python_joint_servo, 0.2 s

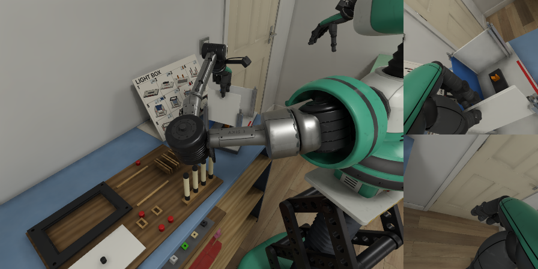R joints -1 116 23 116 100 -64 37, 446 -305 1252, 0 0 -100, 100 0 0, 96, tips 15 -12 123, 21 106 124, 4 106 125, -13 107 122, -28 104 102. L joints 66 59 -50 112 84 -72 -2, 476 168 1128, 2 -1 -100, -67 75 -2, 0, tips 15 -38 124, 24 -52 126, 6 -54 125, -10 -43 56, -22 -41 51. Torso joints 346. Base. Camera -214 637 1554, 70 -38 -60, -48 -88 -1
right.servo_j([-0.017, 2.027, 0.400, 2.023, 1.753, -1.117, 0.653])
right.gripper.move(0.096)
right.move_thumb(0.015, -0.012, 0.123)
right.move_index(0.021, 0.106, 0.124)
right.move_middle(0.004, 0.106, 0.125)
right.move_ring(-0.013, 0.107, 0.122)
right.move_little(-0.028, 0.104, 0.102)
left.servo_j([1.144, 1.037, -0.871, 1.952, 1.466, -1.259, -0.032])
left.gripper.move(0.000)
left.move_thumb(0.015, -0.038, 0.124)
left.move_index(0.024, -0.052, 0.126)
left.move_middle(0.006, -0.054, 0.125)
left.move_ring(-0.010, -0.043, 0.056)
left.move_little(-0.022, -0.041, 0.051)
torso.move(0.346)
base.move(0.000, 0.000, 0.000)

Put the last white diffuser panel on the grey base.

left.servo_j([1.110, 1.047, -0.880, 1.961, 1.446, -1.225, -0.039])
left.move_thumb(0.017, -0.052, 0.119)
left.move_index(0.022, -0.043, 0.123)
left.move_middle(0.006, -0.049, 0.122)
left.move_little(-0.021, -0.041, 0.051)
